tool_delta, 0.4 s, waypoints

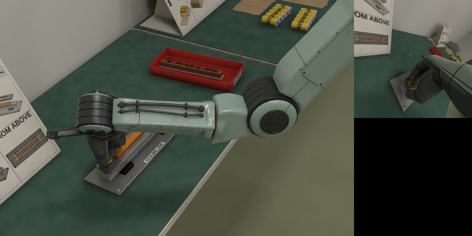R -200 815 906, 0 100 0, -1 0 100, 28, tips 19 32 149, 31 80 150, 8 78 148, -13 52 68. Camera 1737, -2 61 79, 100 4 0

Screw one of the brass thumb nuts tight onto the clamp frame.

R499501499500500490510t500497500i500503500m500512502r500497510
